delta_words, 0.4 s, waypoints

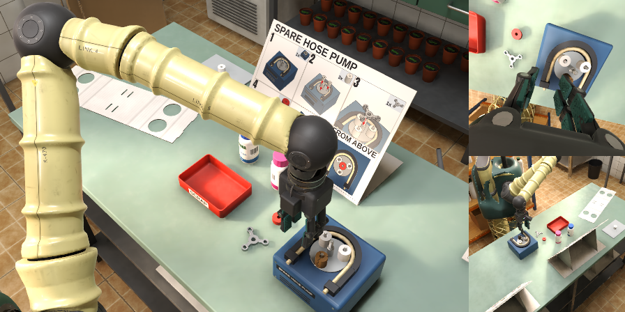R 87 781 526, 0 100 1, 70 0 -71, 40. Camera 956, -4 74 67, 100 5 0

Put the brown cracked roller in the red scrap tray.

R right 32 down 7 near 29 tipaway 0 close 1
